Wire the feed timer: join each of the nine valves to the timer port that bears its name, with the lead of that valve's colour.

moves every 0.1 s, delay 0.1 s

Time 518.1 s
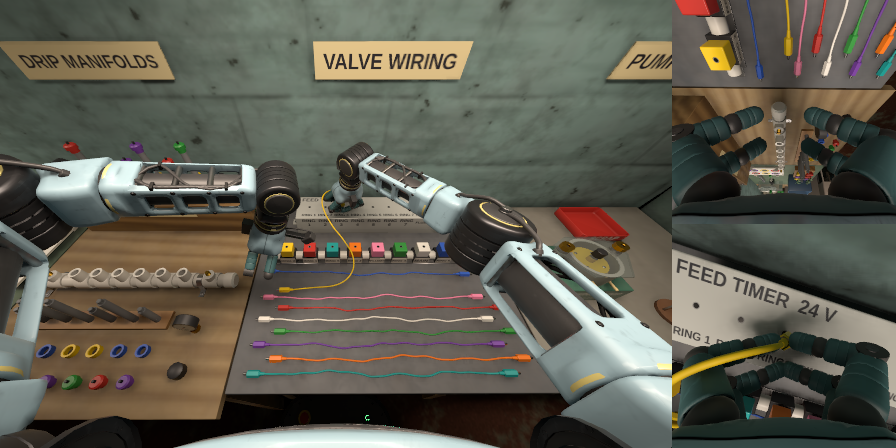C549 R504625374488595528595502532005t519491605i519511607m481504611r481496611e556566298 L457608314466594501500501400035t519525610i519474610m481474610r481525610e405542289 E500549

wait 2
R501509499
R501506499
R501502499
R501498498
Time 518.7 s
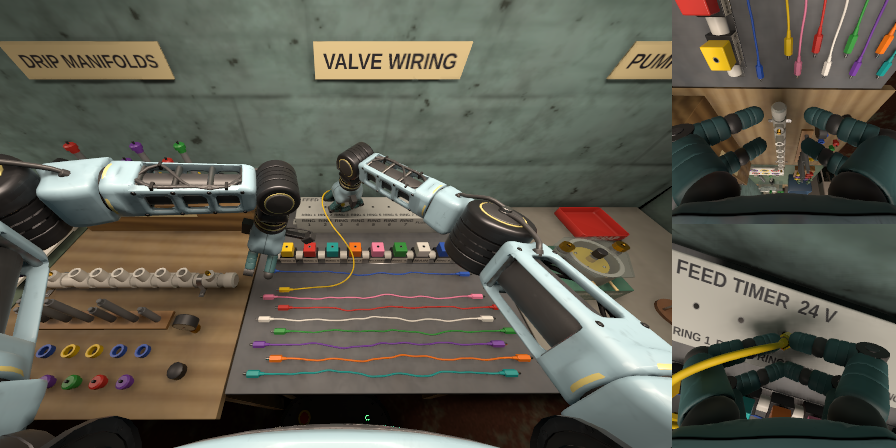C549 R504624374488595528595502532005t519491605i519511607m481504611r481496611e556566297 L457608314466594501500501400035t519525610i519474610m481474610r481525610e405542289 E500549

R502493498
R502490497
R503489493e508492502
R504490490e512494501
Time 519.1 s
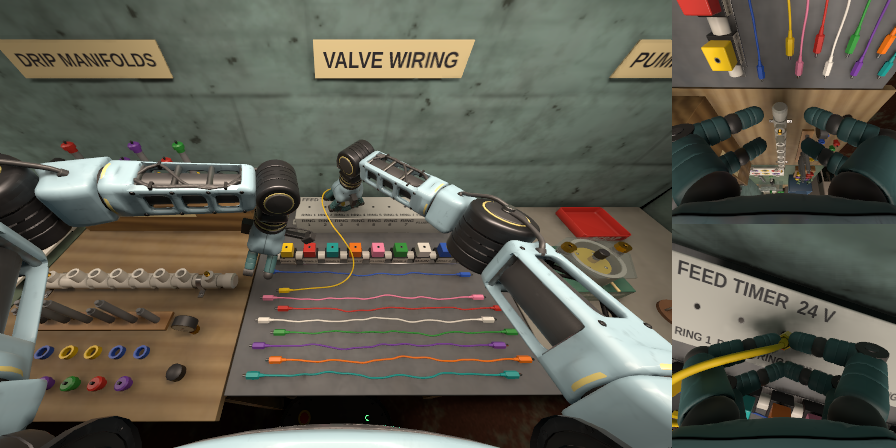C549 R505623373489596527595502531004t519491605i519511607m481504611r481496611e558565296 L457608314466594500500500400035t519525610i519474610m481474610r481525610e405542287 E500549

R505493489
R505497490
R503498493
R502499495
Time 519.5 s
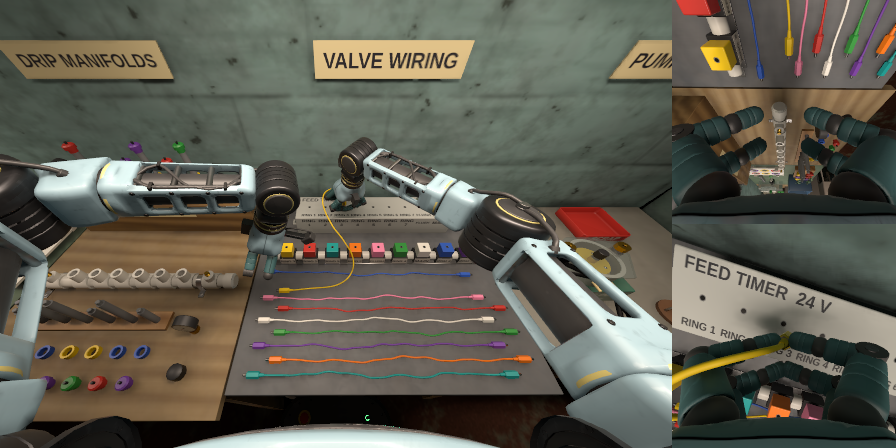C549 R506621370489595527595502531004t519491605i519511607m481504611r481496611e562564297 L457608314466594500500501400035t519525610i519474610m481474610r481525610e405542288 E500549

hold
hold
hold
R499500500500503501500
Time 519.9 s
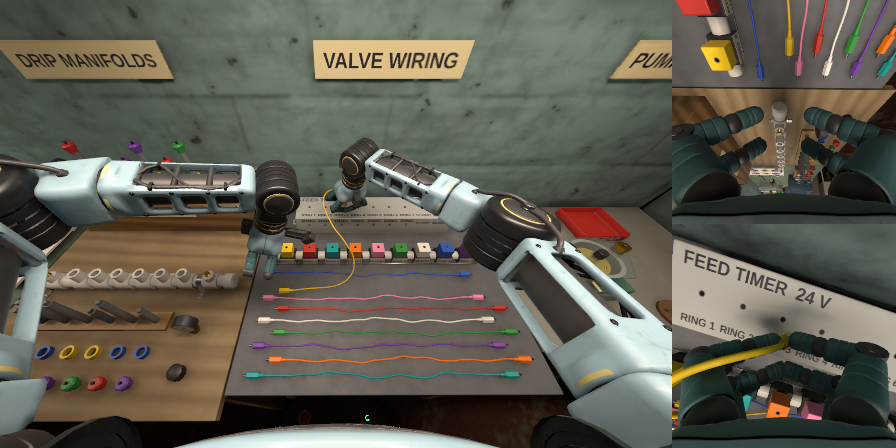C549 R506621369488596527595502532004t519491605i519511607m481504611r481496611e563564297 L457608314466594500500501400035t519525610i519474610m481474610r481525610e405542288 E500549

R498500501500507503500
R496500503501512505500
R495500505501517507500
R494500506502520508500
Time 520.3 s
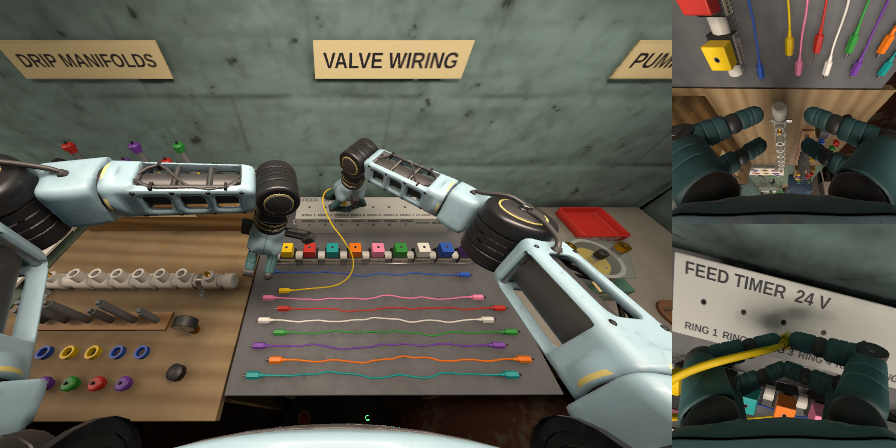C549 R505621371487595529598507521004t519491605i519511607m481504611r481496611e562565297 L457608314466594500500501400035t519525610i519474610m481474610r481525610e405542288 E500549

R494500506502520509500
R495500505502517508500
R496501503501513506500
hold
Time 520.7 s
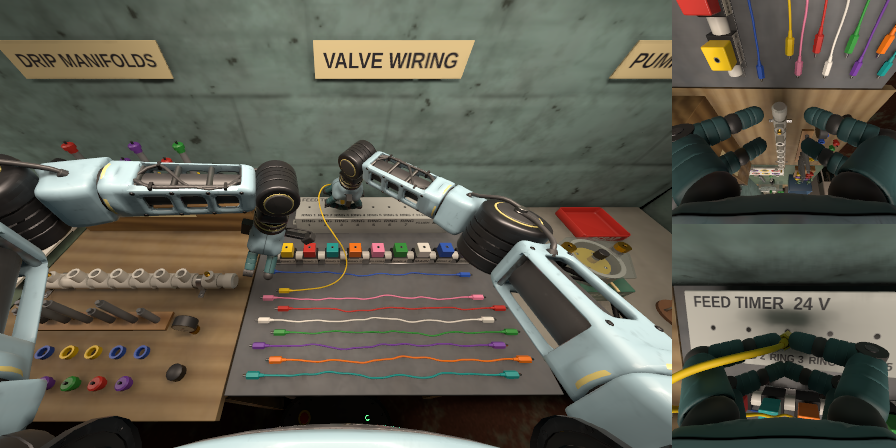C549 R503621373485593533599515501004t519491605i519511607m481504611r481496611e561566296 L457608314466594500500501400035t519525610i519474610m481474610r481525610e405542288 E500549

R499502500
hold
hold
hold
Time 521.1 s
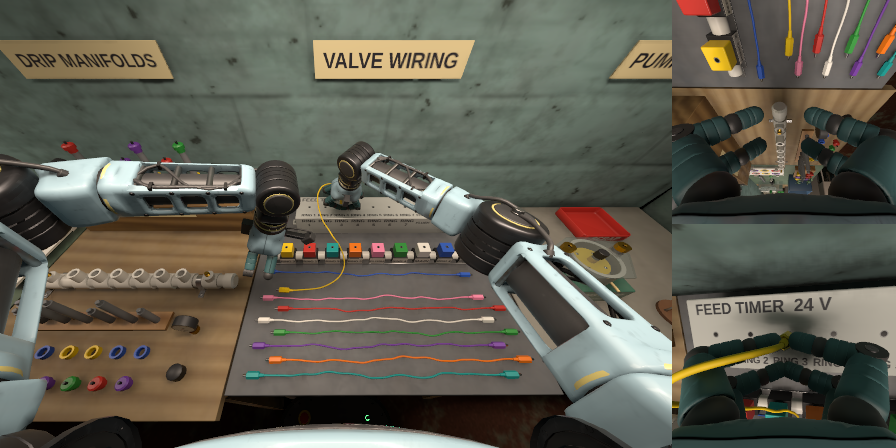C549 R502622373485593534599516498004t519491605i519511607m481504611r481496611e561567296 L457608314466594500500501400035t519525610i519474610m481474610r481525610e405542288 E500549

hold
R501500499500501500500
R501502499
R501505499
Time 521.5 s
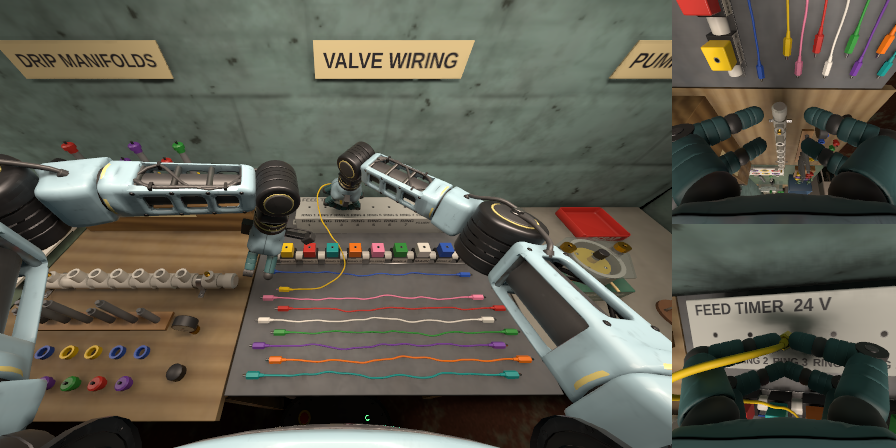C549 R503622373486593534599516498004t519491605i519511607m481504611r481496611e560567296 L457608314466594500500501400035t519525610i519474610m481474610r481525610e405542288 E500549

R501507498501501500500
R501507498
R501506498
R501504499
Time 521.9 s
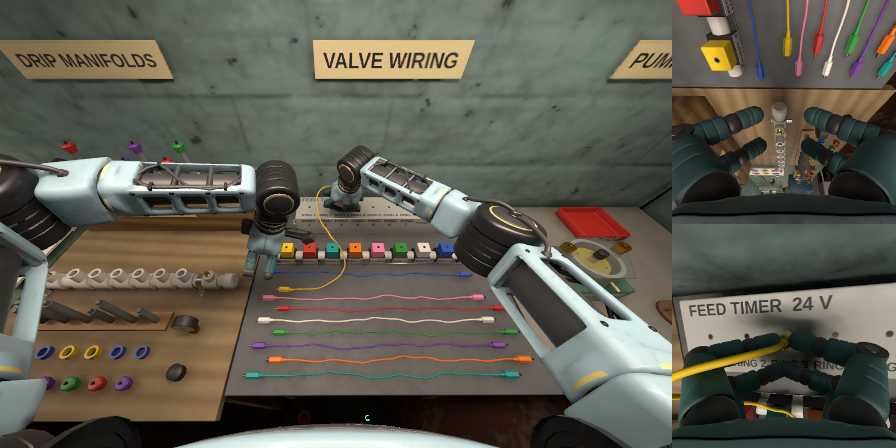C549 R502624373486593534599516497004t519491605i519511607m481504611r481496611e560568296 L457608314466594500500501400035t519525610i519474610m481474610r481525610e405542288 E500549

hold
hold
hold
R501505499
R501508499
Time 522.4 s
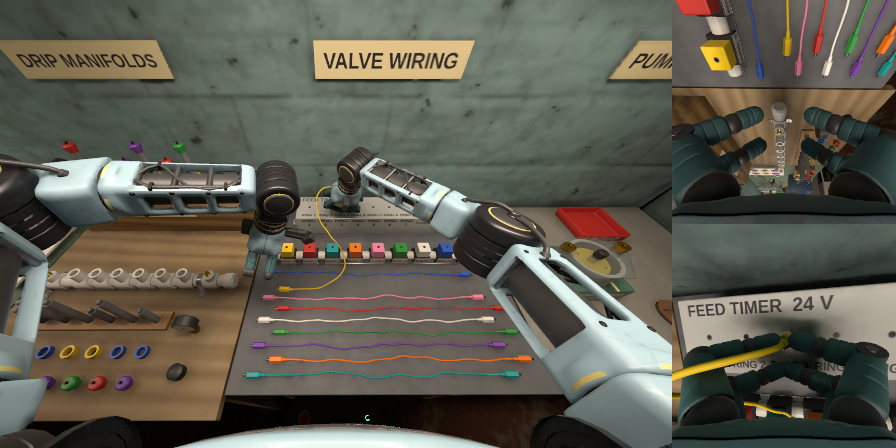C549 R503625374486593535599516497004t519491605i519511607m481504611r481496611e560568296 L457608314466594500500501400035t519525610i519474610m481474610r481525610e405542288 E500549

R501512498
R501514498
hold
L501500500
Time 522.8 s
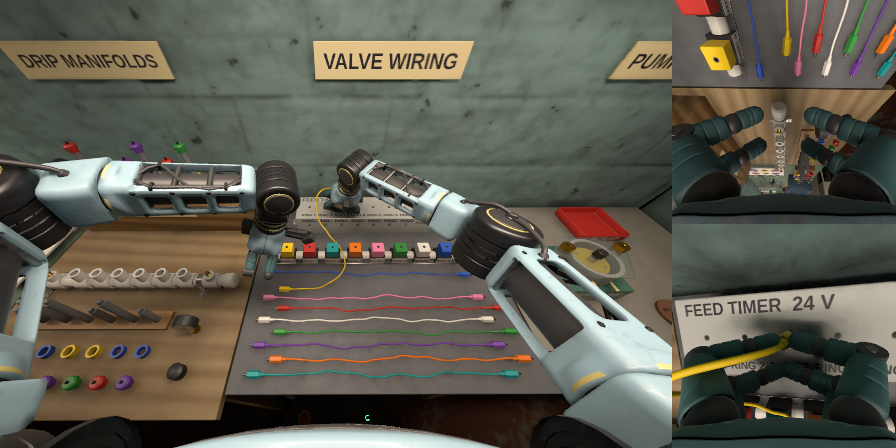C549 R502627374486592535599516497004t519491605i519511607m481504611r481496611e560569296 L457608314466594501500501400035t519525610i519474610m481474610r481525610e405542288 E500549

R502507499
R502505499
R502501499
R502497499
R502496499499500501500
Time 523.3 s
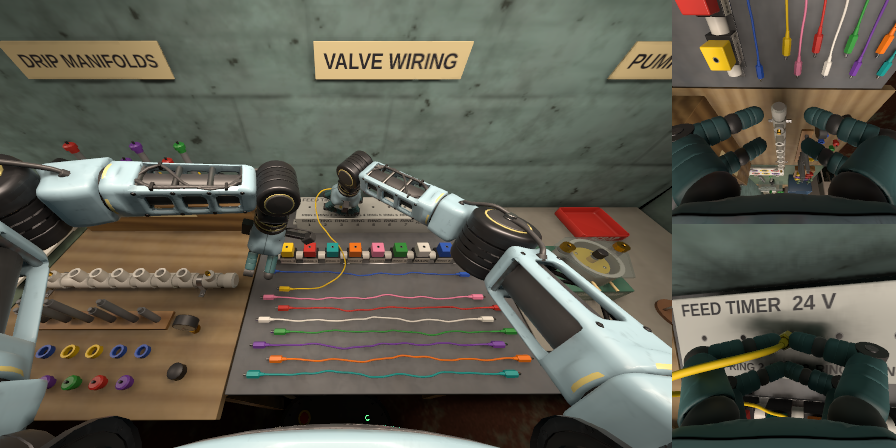C549 R503627374486593535599516497004t519491605i519511607m481504611r481496611e560569296 L457608314466594500500501400035t519525610i519474610m481474610r481525610e406542288 E500549

hold
hold
hold
hold
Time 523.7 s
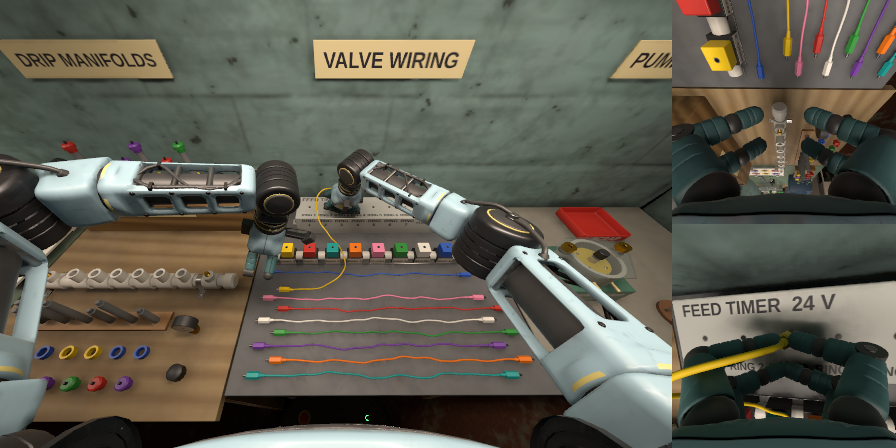C549 R503626373485593534599517497004t519491605i519511608m481504611r481496611e560569296 L457608314466594500500501400035t519525610i519474610m481474610r481525610e405542287 E500549

hold
hold
hold
hold
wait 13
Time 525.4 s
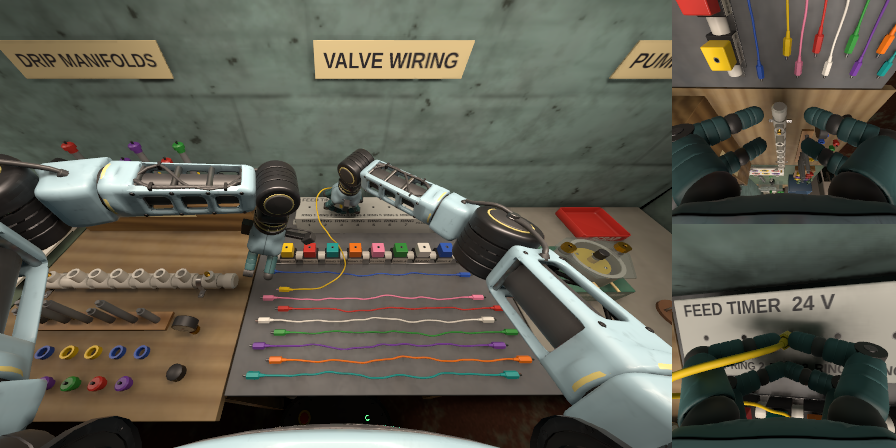C549 R503626373485593534599517497004t519491605i519511608m481504611r481496611e560569296 L457608314466594500500501400035t519525610i519474610m481474610r481525610e405542288 E500549

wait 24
Rt500514489i500478476m500475468r500525468 L501505499500500501500t500496499i500507499m500507499r500493499
Rt500508494i500485485m500484480r500516480 L502512498i500509499m500509499r500491499
Rt500497501i500498497m500502494r500498494 L504524498500500503500t500496499i500509499
Rt500491503i500507501m500514498r500486498 L505534498500500504500t500495500
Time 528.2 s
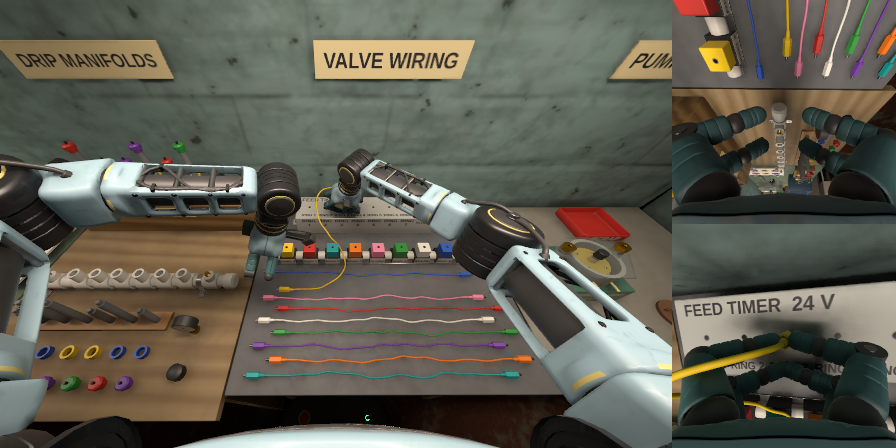C549 R503626373485593534599517497005t519490605i519511608m481505610r481495610e560569296 L457610314465594500500500400026t519522609i519480609m481480610r481520610e407543289 E500549

R501496498t500490504i500509502m500514500r500486500 L506543498500500505500
R501493497t500491504i500509502 L506549497500500505500t500499500e520520511
R502485494t500496502i500505501 L506549497500500505500t500498498i500505497m500506497r500494497
R504478489t500499500i500501500e514490501 L506546497500500504500t500499500i500501500m500501500r500499500
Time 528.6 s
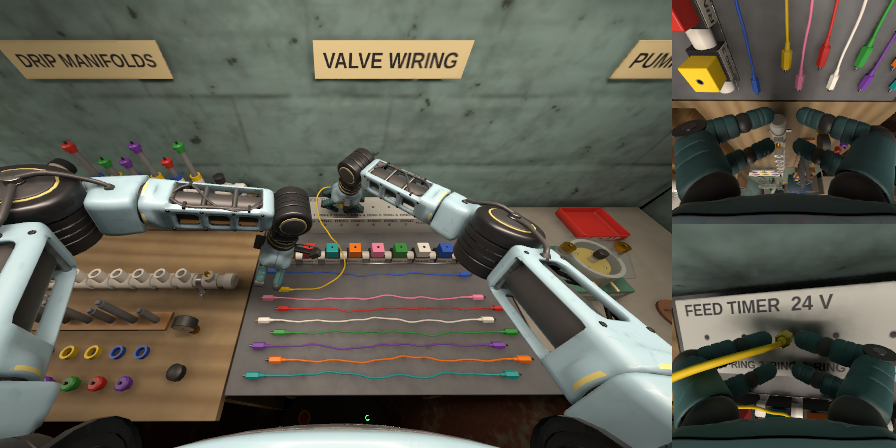C549 R503625373485593534599517497023t519480610i519519609m481518609r481482609e561568296 L459624313460592500500500400018t519518609i519484609m481483609r481517609e413550292 E500549

R507468483t500501499 L505537497500501503500t500497499i500504498m500504498r500496498
R509461479 L504527497501501502500t500499501i500498501m500498501r500502501
R510452476t500501500 L502516498i500498501
R510446475t500501500
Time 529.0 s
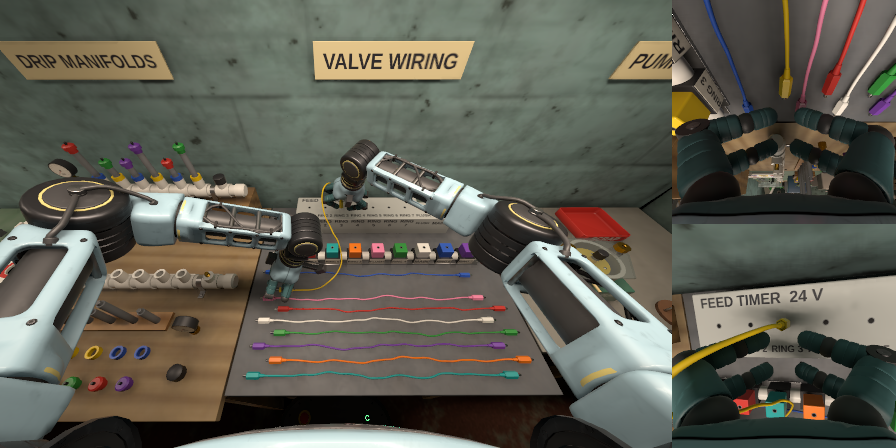C549 R505615368485593535599517497023t519480609i519520609m481519609r481481609e570564296 L460636313456590500500500400014t519516608i519486608m481486608r481514608e417555294 E500549

R510444475500498500500e523478499 L500502499500500500500
R511449475501496500500 L500500499
R512460475502491500500
R513474474503486500500
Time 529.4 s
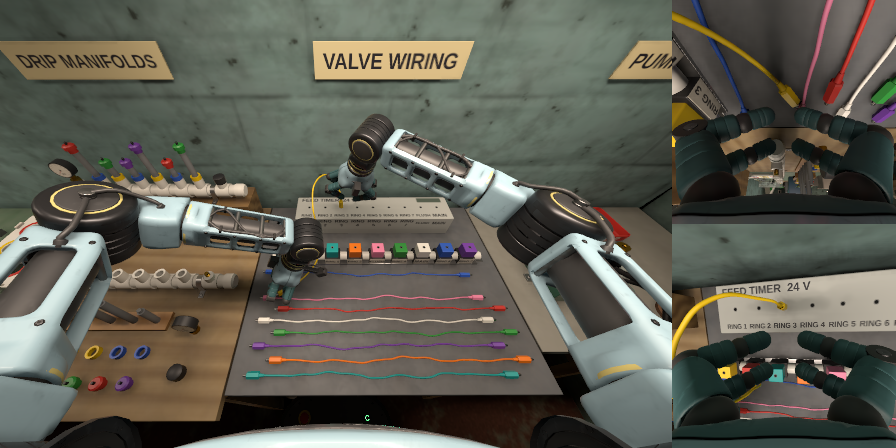C549 R508598361484592535599517500022t519481609i519520609m481519609r481481609e578558295 L460637313456590500500500400016t519517609i519484609m481484609r481516609e418556294 E500549

R514487474504481500500
R514496474505477500500
R514501473506476500500
R514504473506475501500
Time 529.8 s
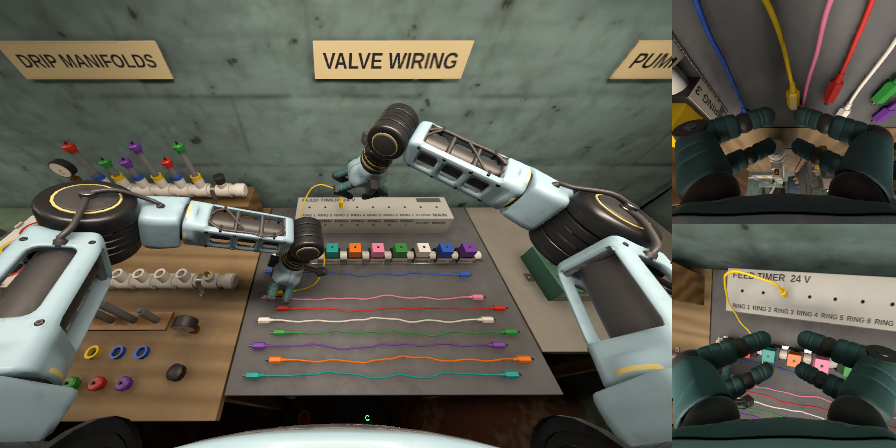C549 R512594353477590536596517521022t519481609i519520609m481519609r481481609e589559290 L460637313456590500500500400016t519517609i519484609m481484609r481516609e418556294 E500549

R514504473506475501500
R514504474506474501500
R514504474507474501500
R514504474507474501500e528502477
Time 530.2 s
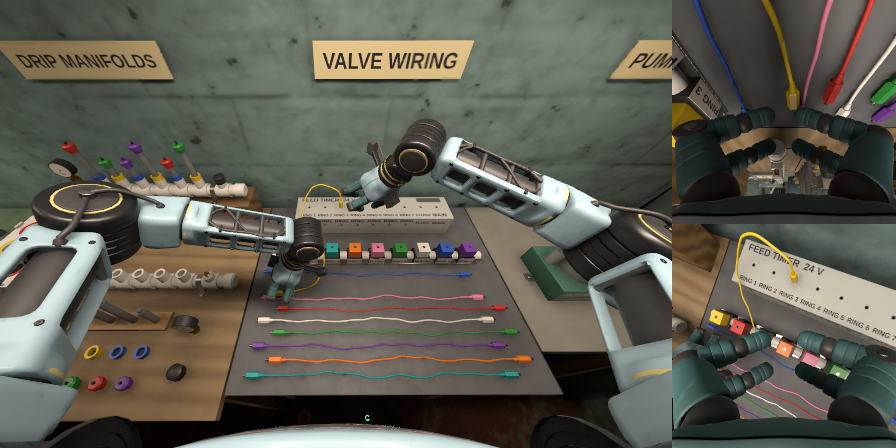C549 R516595344466587534587515548022t519481609i519519609m481519609r481481609e599562283 L460637313456590500500500400016t519517609i519484609m481484609r481516609e417556294 E500549

R514504474507475501500
R514504473506475500500
R514504474506475500500
R514504474506475501500
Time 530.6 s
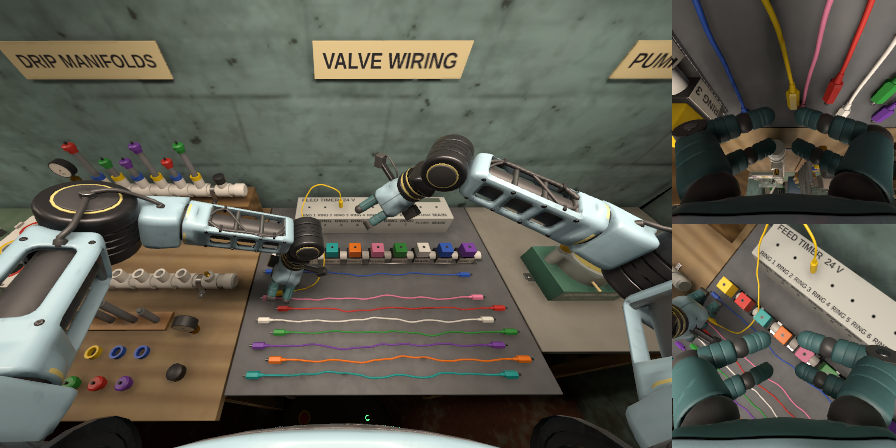C549 R521596336456585530570511571022t519481609i519519609m481519609r481481609e608562276 L460637313456590500500500400016t519517609i519484609m481484609r481516609e417556294 E500549

R514505474506475501500
R513504474506475501500
R512504475506476501500
R511504477506477501500
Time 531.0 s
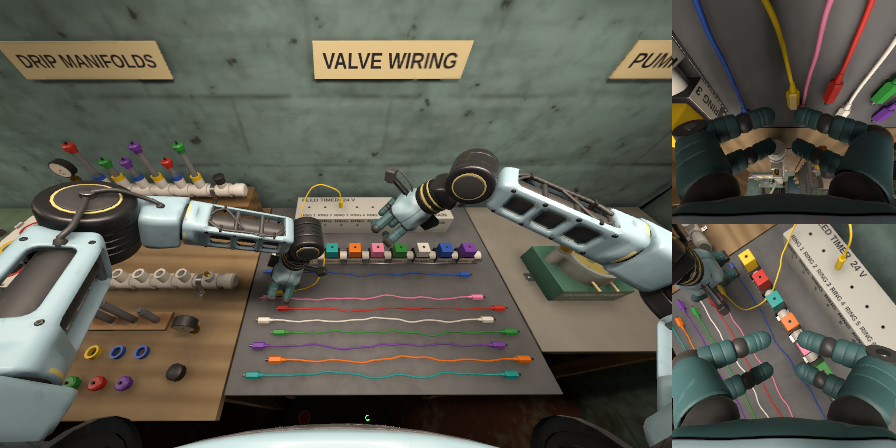C549 R525598328448582523547505588022t519481609i519519609m481519609r481481609e614562268 L460637313456590500500500400016t519517609i519484609m481484609r481516609e417556294 E500549

R510503482505481500500
R507502486504486500500
R504501491502491500500
hold
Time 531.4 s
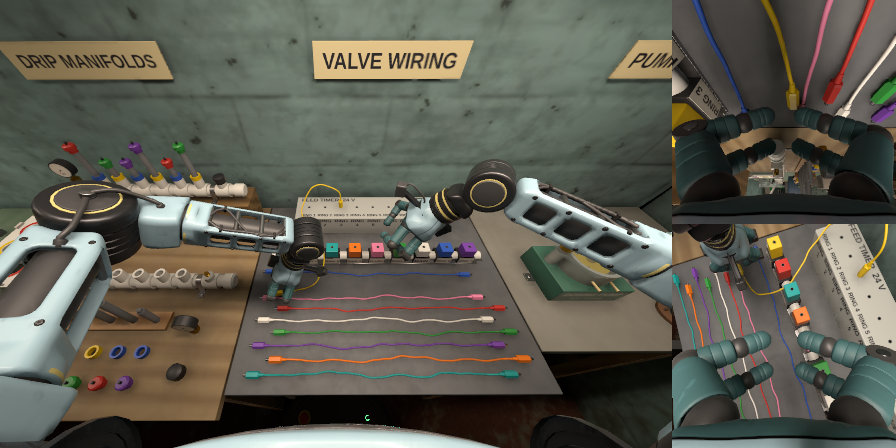C549 R528599322443581517529500596022t519481609i519519609m481519609r481481609e617562263 L460637313456590500500500400016t519517609i519484609m481484609r481516609e417556294 E500549

hold
hold
hold
hold
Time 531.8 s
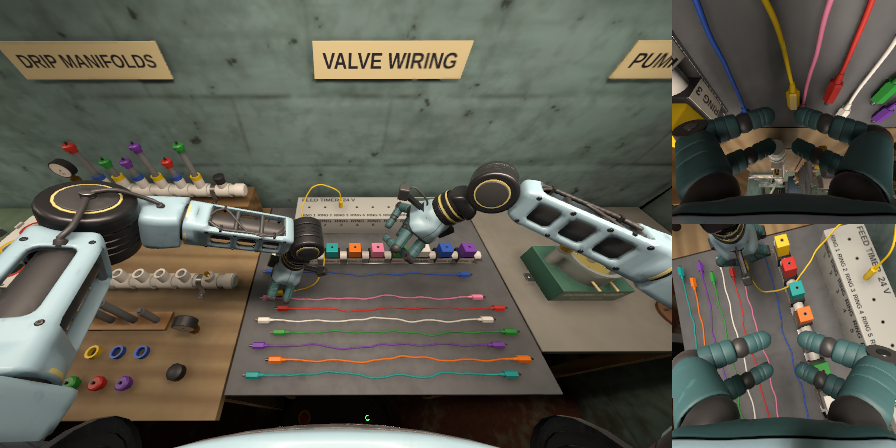C549 R528599322443581515526500597022t519481609i519519609m481519609r481481609e617562263 L460637313456590500500500400016t519517609i519484609m481484609r481516609e417556294 E500549

hold
hold
R498500499 L498500499
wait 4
L500503498500497500500
L500508496500494500500
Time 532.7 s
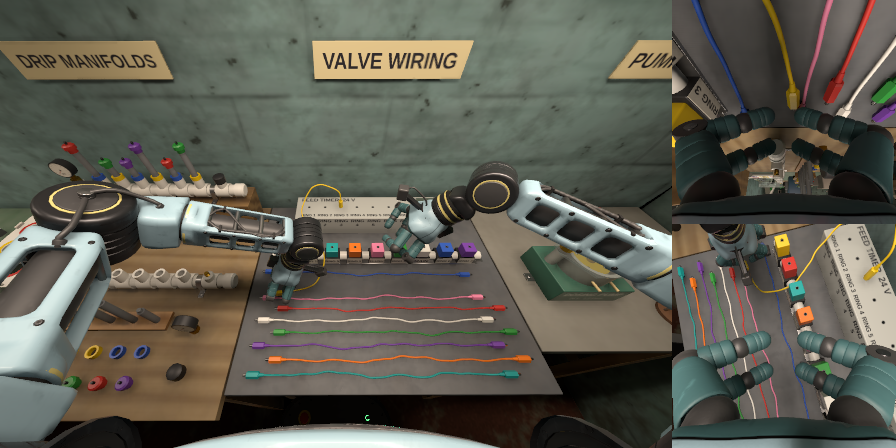C549 R528599322443581515526500597022t519481609i519519609m481519609r481481609e617562263 L460637313456590500500500400016t519517609i519484609m481484609r481516609e417556294 E500549

L499515494501491500500
L499520493501491500500
L499521494501493500500
L499518496500496500500
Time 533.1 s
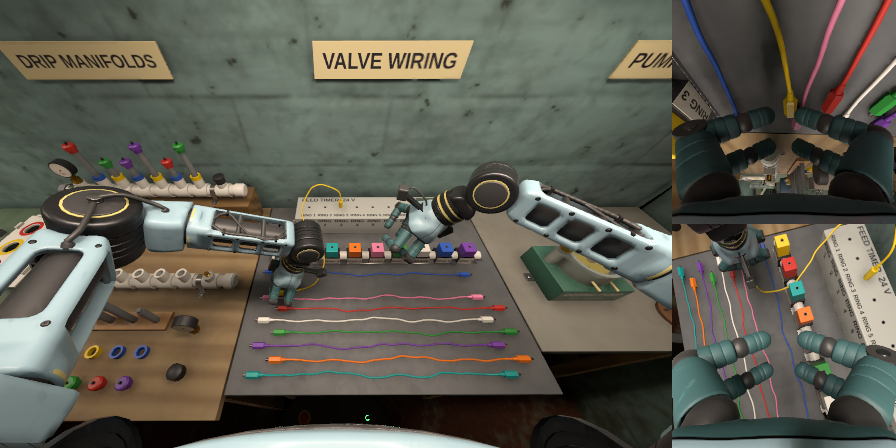C549 R528599322443581515526500597022t519481609i519519609m481519609r481481609e617562263 L460642311456590496509500400016t519517609i519484609m481484609r481516609e418559294 E500549

L499514498
L500509499
L500506499
hold
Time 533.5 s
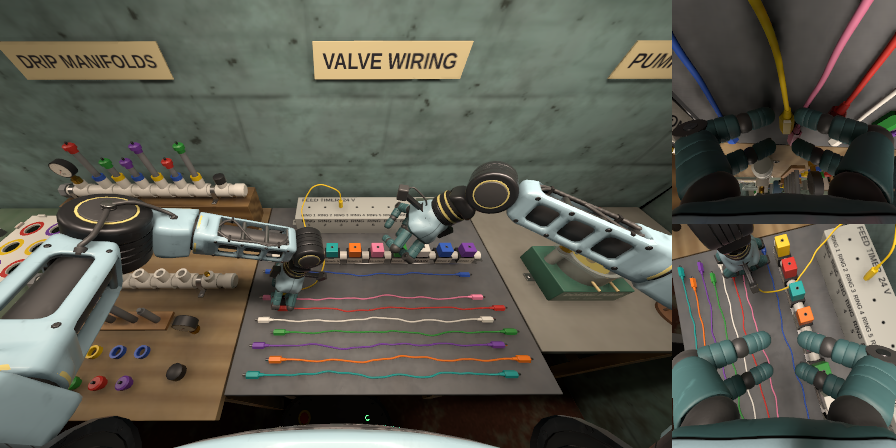C549 R528599322443581515526500597022t519481609i519519609m481519609r481481609e617562264 L460646311456590495511500401016t519516608i519484608m481484609r481516609e419561294 E500549

Li500499501
Lt500500502i500499502
hold
Lt500500503
Lt500502502i500504502m500505501r500495501
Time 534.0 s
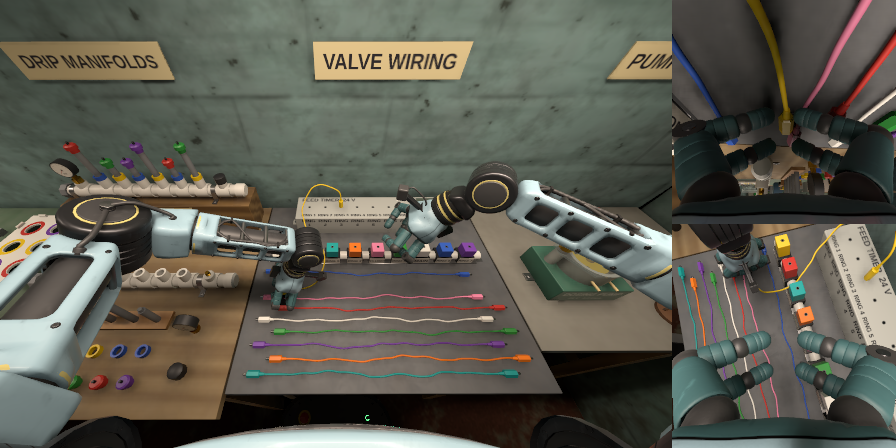C549 R528599322443581515526500597022t519481609i519519609m481519609r481481609e617563264 L460646311457590495511500401015t519516608i519484608m481484609r481516609e418561295 E500549

Li500504501m500505500r500495500
Lt500502501m500505500r500495500
Li500504501m500505500r500495500
Li500504501m500505500r500495500
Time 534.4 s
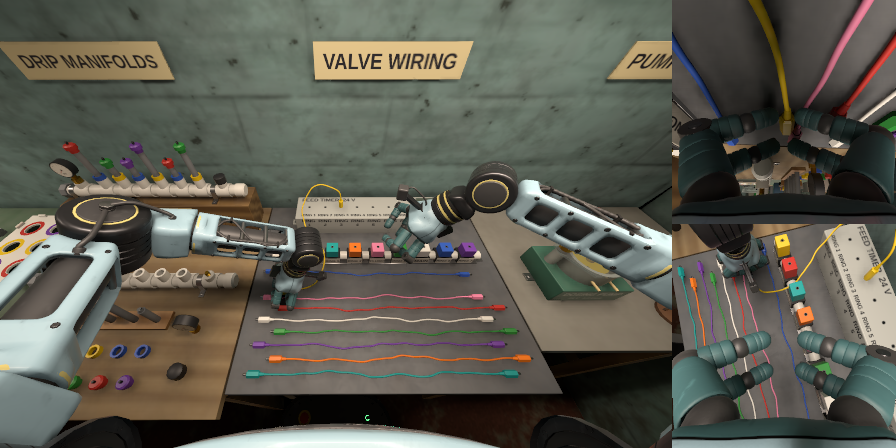C549 R528599322443581515526500597022t519481609i519519609m481519609r481481609e617563264 L460646311457590495511500401012t519517607i519488608m481489609r481510609e418561294 E500549

L500504499m500505500r500495500
Li500503502m500505500r500495500
Li500503502m500505500r500495500
Li500503502m500505500r500495500
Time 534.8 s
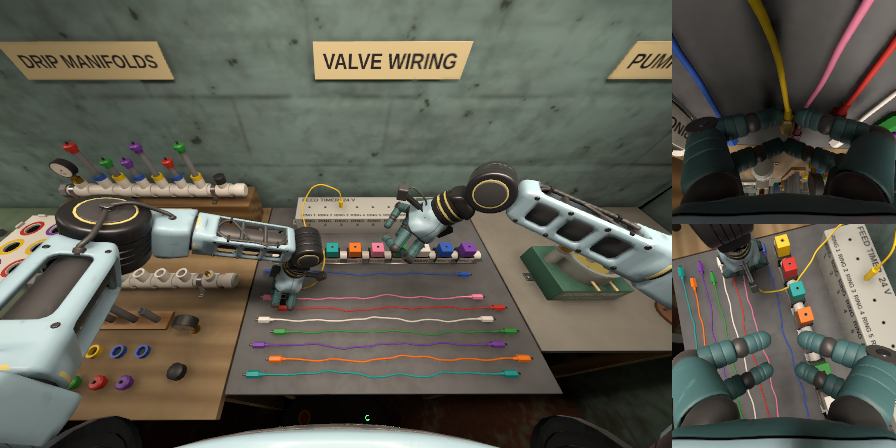C549 R528599322443581515526500597022t519481609i519519609m481519609r481481609e617563264 L460646311457590495511500401008t519517607i519493608m481494610r481506610e418561294 E500549

Li500504502m500506499r500494499
Li500504501
hold
Lt500498500i500503498m500508493r500492493
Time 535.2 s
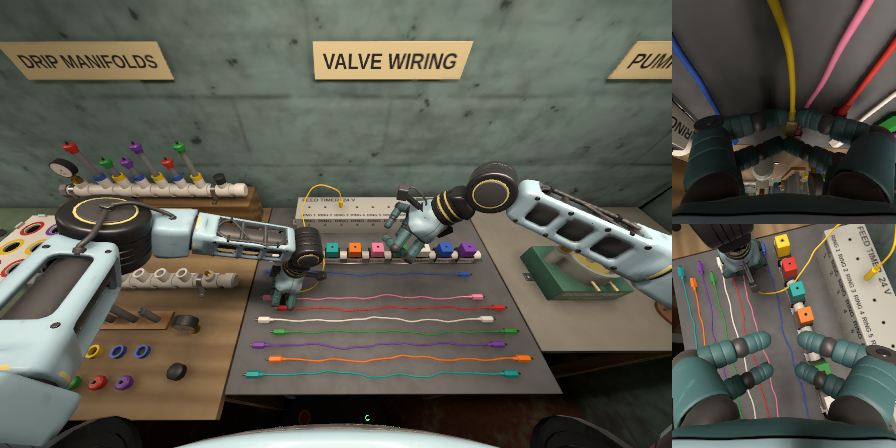C549 R528599322443581515526500597022t519481609i519519609m481519609r481481609e617563264 L460646311457590495511500401004t519517607i519497608m481494612r481506612e418561294 E500549

hold
Li500503497m500509492r500491492
Lt500497499i500504497m500509492
Lm500510492r500490492
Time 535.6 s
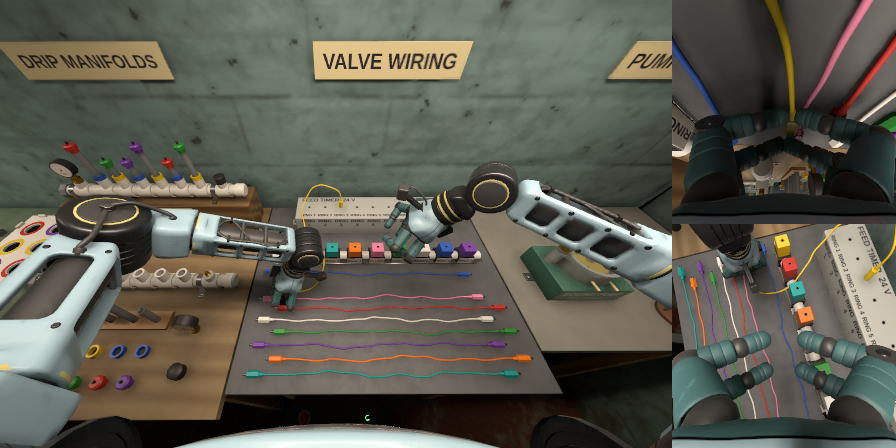C549 R528599322443581515526500597022t519481609i519519609m481519609r481481609e617563264 L460646311457590495511500401003t519516607i519497607m481495611r481505611e419561294 E500549

Li500505497
Lt500496499i500505496m500511491r500489491
Li500506496
Rt500494500i500505500m500506500r500494500 Li500506495m500512490r500488490
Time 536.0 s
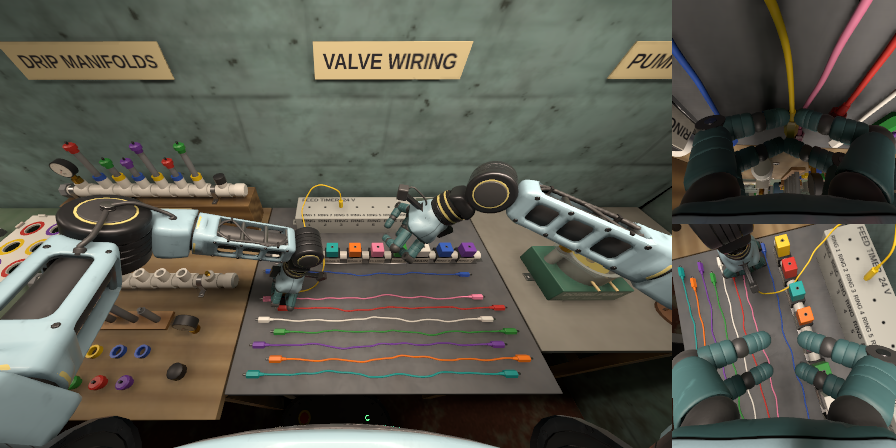C549 R528599322443581515526500597022t519481609i519519609m481519609r481481609e617563264 L460646311457590495511500401002t519516607i519497607m481495611r481505611e419561294 E500549

R498499500501500501500t500491503i500508503m500509503r500491503 L500500500t500495498i500507494
R497498500501500503500 L500496500m500513489r500487489
R494497500501500506500i500505502 L500487500i500508494
R492496500502500508500 L499477499500500500500t500495497i500508493m500514488r500486488
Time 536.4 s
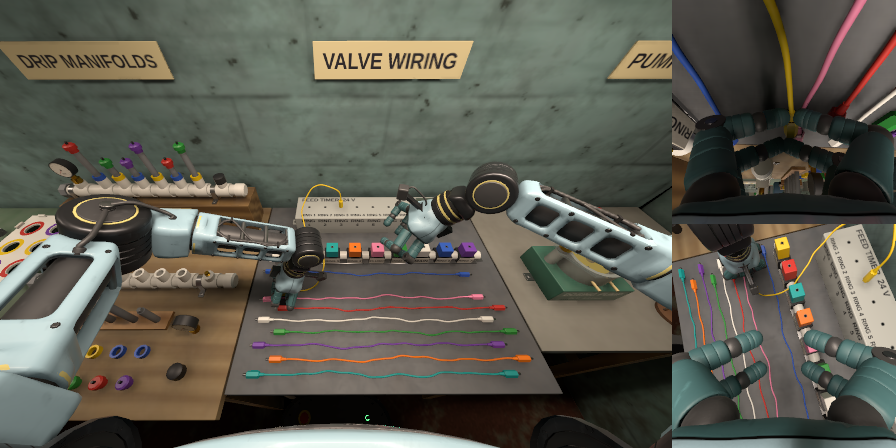C549 R527599322441579516526500597038t519473612i519527612m481527612r481473612e617563263 L460645311457590495511500401001t519515607i519497607m481495611r481505611e418561294 E500549

R489494500503500511500 L499465499500500499500t500494497i500509492m500515487r500485487e491480499
R487493500504499513500 L500458499500500497500i500510492e489477498
R485492500504499514500 L501456501500501494500t500493496i500510491m500516486r500484486e483477495
R484493501504499515500 L503459502500501490500i500511491e478480492
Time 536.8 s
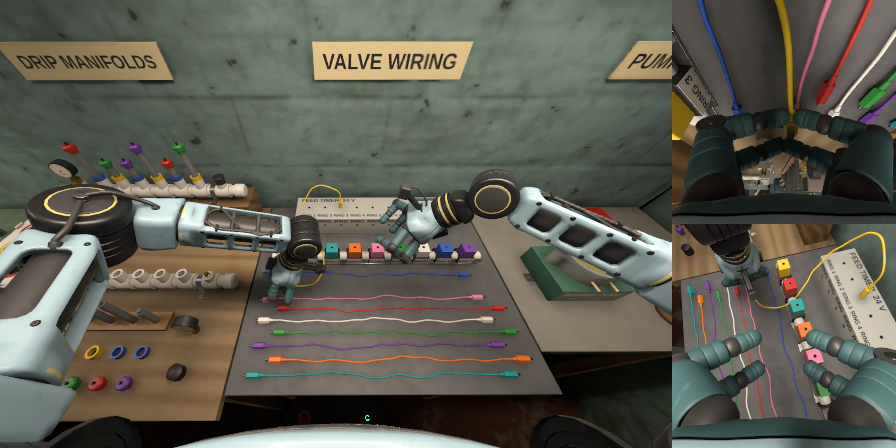C549 R523597322431570518525500597039t519472612i519527612m481528612r481472612e618564261 L460634311460591495511500401001t519515607i519498608m481495611r481505611e414555293 E500549

R483493502504499516500 L504465504499502484500i500511490m500517485r500483485e473484488
R483493502504499517500 L505471505499503480500t500492495i500512489m500518484r500483484
R483492501504500517500 L507474506499503476500r500482484
R483492501504500516500 L507477506499504475500t500491494i500513488m500518483r500482483
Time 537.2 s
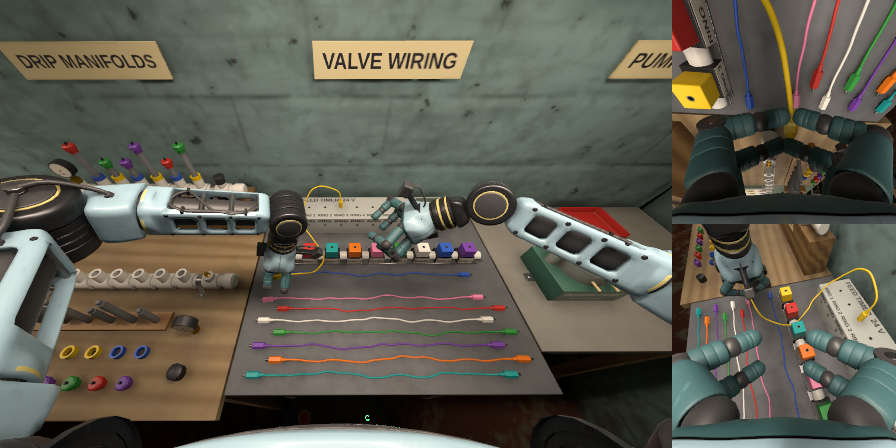C549 R518594323419556520524501597039t519472612i519527612m481528612r481472612e618566260 L462623313479598495508497400001t519515607i519498608m481495611r481505611e405550289 E500549

R483492501504499516500 L507477507499504475500
R483493501504499516500 L507478507499504474500i500514487m500519482r500481482
R483493501504499517500 L507478508499503474500t500490493i500514486m500520481r500481481
R482493501504499517500 L507478507500503474500
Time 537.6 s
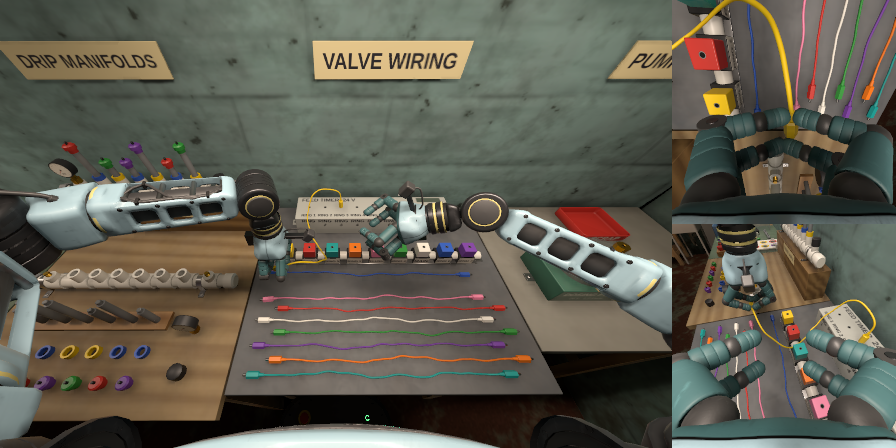C549 R512591324411540521523501597039t519472612i519527612m481528612r481472612e617571259 L466616315507600494502494400001t519515607i519498608m481495611r481504610e395550282 E500549

R483493501505499517500 L507478507500503474500i500515485m500520480r500480480
R483492502505500517500e490521501 L507479507500504474500t500489492i500515484m500521479r500479479
R483493502504500516500 L507479507499504474500
R483493501504500516500 L508479508499503474500i500516483m500522478r500479478
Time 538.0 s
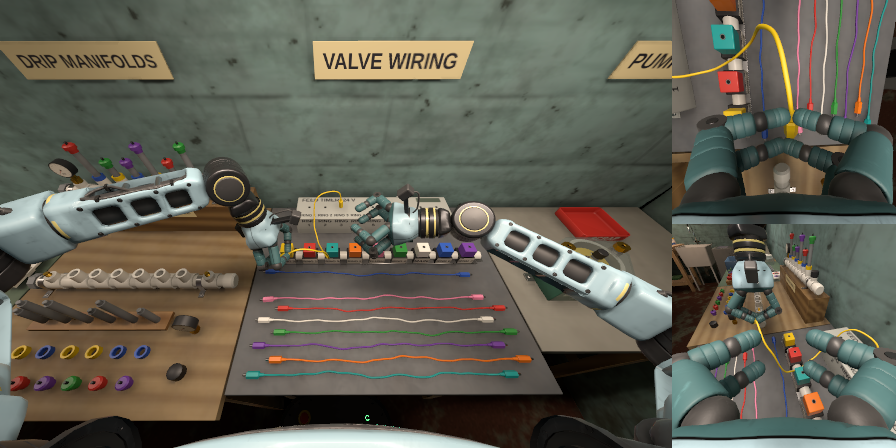C549 R506589325405521521522500598039t519472612i519527612m481528612r481472612e614578260 L469609318534594493496494400001t519515607i519498608m481495611r481504610e389553275 E500549

R483494501504500515500 L508479508499503474500
R482494501503500514500 L508479507500503474500t500488491i500517482m500522476r500478476
R481495501503500511500 L508479507500503474500
R480496501502500509500 L508479507500504474500t500487490i500518481m500523475r500477475
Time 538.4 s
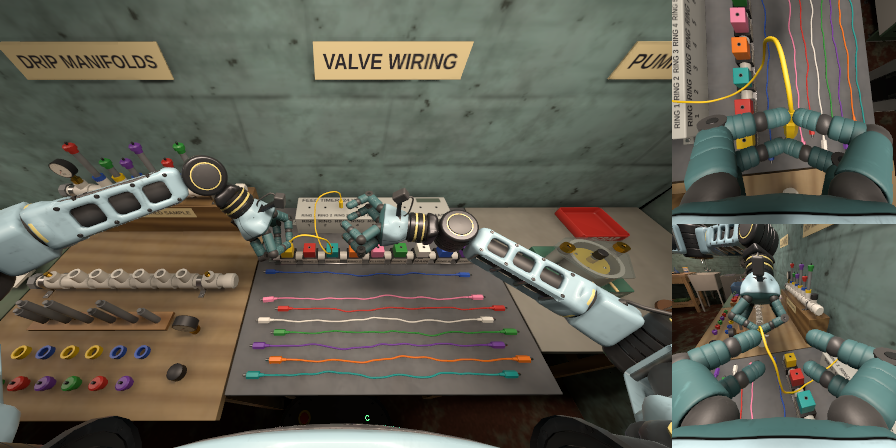C549 R501587325402506521521500598039t519472612i519527612m481528612r481472612e609586260 L472602320559580491491495401000t519515607i519498608m481495611r481504610e385556271 E500549

R479497500502500506500 L508480507499504474500e497508495
R479498499 L508480507499504475500i500518479m500523473r500477473e499510497
R481498499 L508481507499503475500e501512499
R483499498 L508482507500503477500t500486489i500519478m500524472r500476472
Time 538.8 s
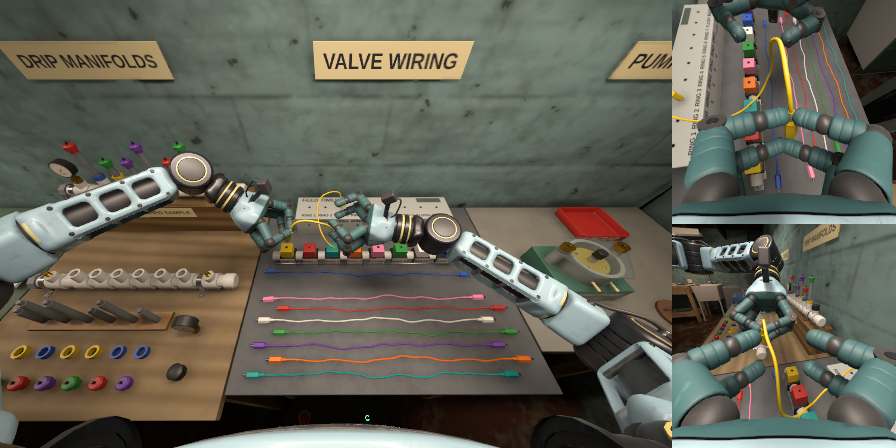C549 R494586326402500521521500598039t519472612i519527612m481528612r481472612e604590262 L475595323578561487485497401000t519514607i519498608m481495611r481504610e385559269 E500549

R487499498 L507485505500502481500
R491499499 L505488503500501485500
R495499499 Lt500488491i500517482m500522477r500478477
L502496500t500489492r500479478
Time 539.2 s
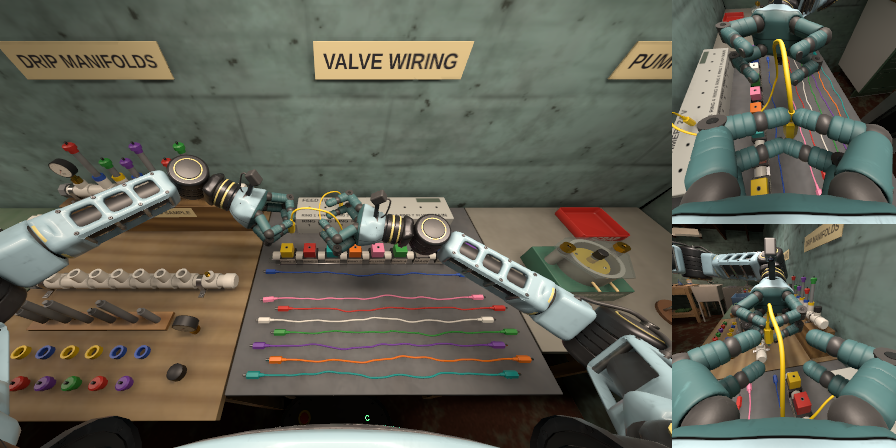C549 R490586326402500521521500598039t519472612i519527612m481528612r481472612e603590264 L477591324588545485484500401000t519514607i519498608m481495611r481504610e385562269 E500549

Li500516482
hold
hold
hold
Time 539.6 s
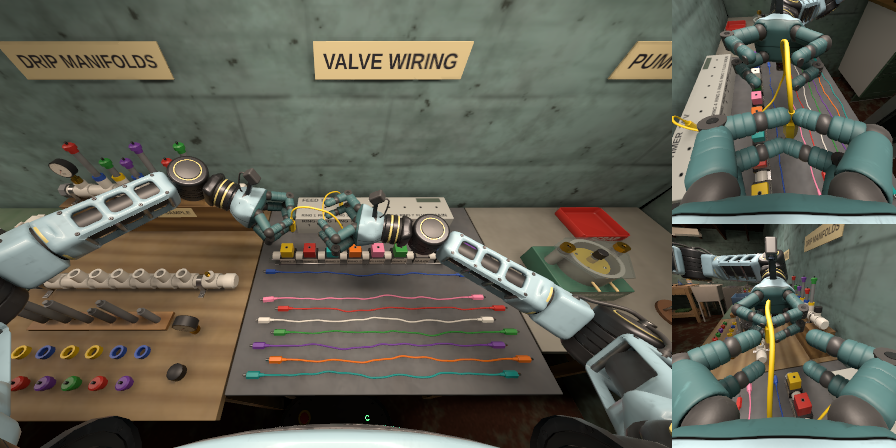C549 R490586326402500521521500598039t519472612i519527612m481528612r481472612e602590264 L477590324589544485484500401000t519514607i519498608m481495611r481504610e385563269 E500549

hold
R501500499
L502500498500501500500
hold
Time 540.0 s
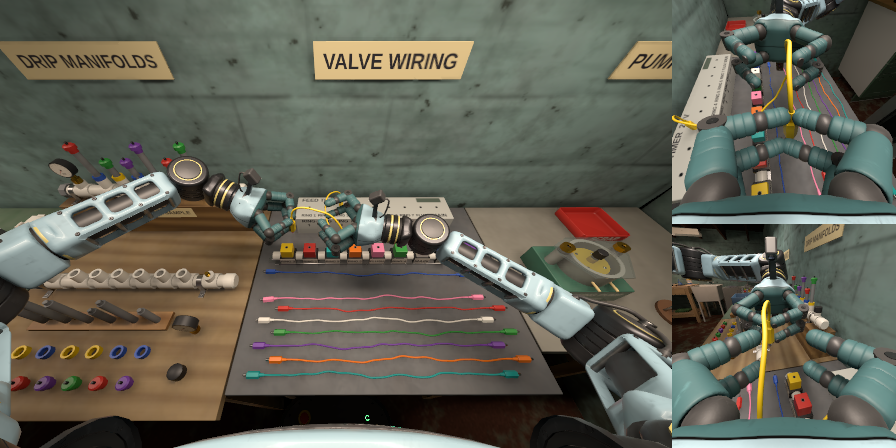C549 R490586326402500521521500598039t519472612i519527612m481528612r481472612e602590264 L477590324589544485483500401000t519514607i519498608m481495611r481504610e385563269 E500549

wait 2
L500499499
hold
R500500498t500503497i500496497m500497497r500503497
R495503498500500501500t500502499i500497499m500497499r500503499
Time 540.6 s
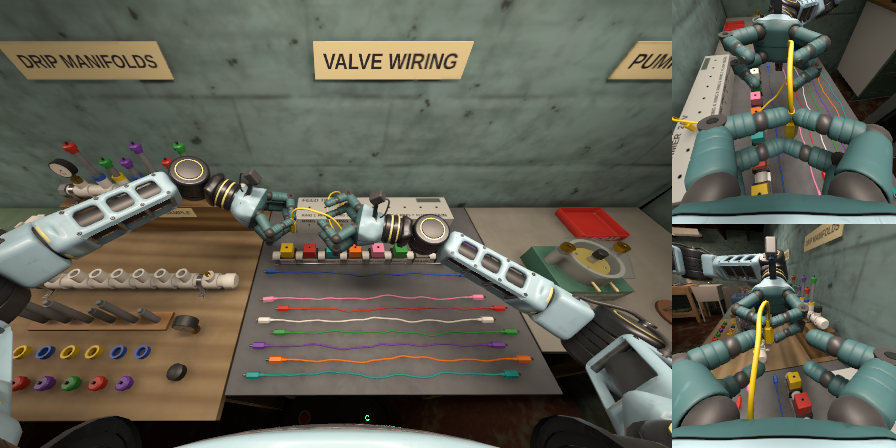C549 R490586326402500521521500598038t519473612i519527611m481527612r481473612e602591264 L478590324588544485483500402000t519514607i519498608m481495611r481504610e386563270 E500549

R488507497500501503500t500510495i500485493m500485493r500515493
R479513495499502504500t500503499i500497499m500497499r500503499
R471518494499503505500t500503499i500496499m500497499r500503499
R468520493499504505500t500505498i500494497m500493497r500507497
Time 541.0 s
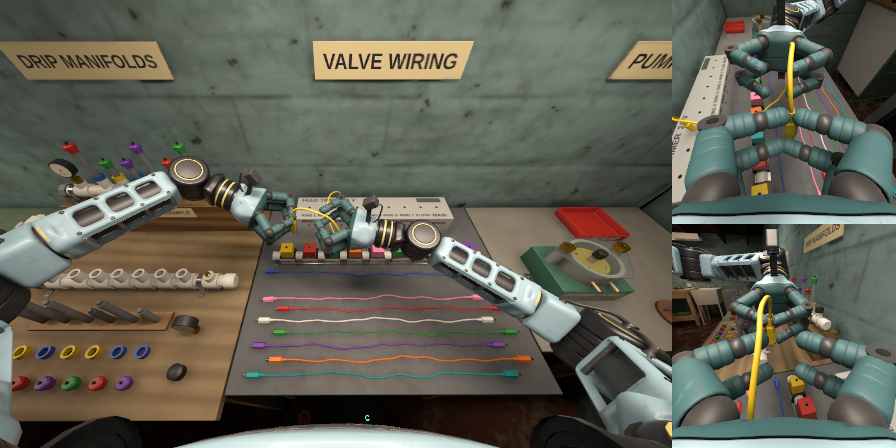C549 R485590325403497523523501597025t519479609i519519608m481520609r481480609e598595264 L478590324588544485483500401000t519514607i519498608m481495611r481504610e386563270 E500549

R468519493499503505500t500512493i500484490m500483489r500517489
R472515495t500503499i500496499m500496498r500504498
R477510496t500497502i500505503m500505503r500495503
R484506498500501501500t500495503i500510506
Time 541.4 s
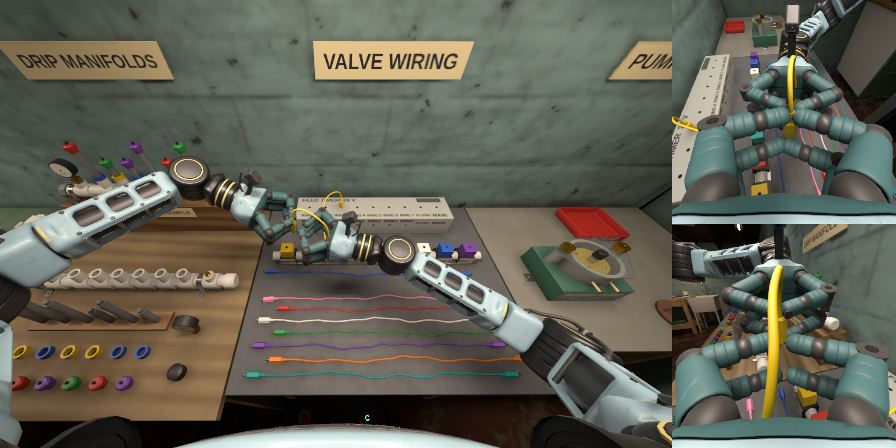C549 R475595323403493525525503597012t519484607i519512605m481512605r481488605e590602263 L478590324588544485483500402000t519514607i519498608m481495611r481504610e386563270 E500549

R490503499m500507504r500493504
R495502500
R498500499
hold
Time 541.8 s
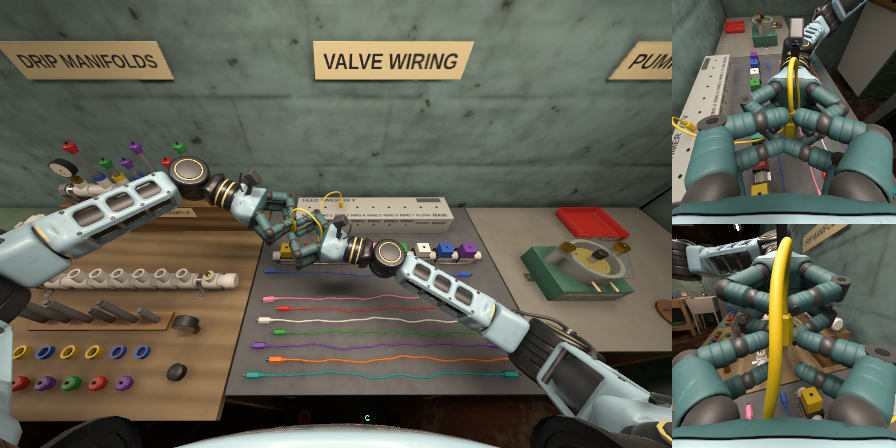C549 R472596323404492526526503597022t519481609i519519609m481519609r481481609e587603264 L478590324588544485483500402000t519514607i519498608m481495611r481504610e386563270 E500549

hold
R500499500
R499499500500501500500
hold
hold
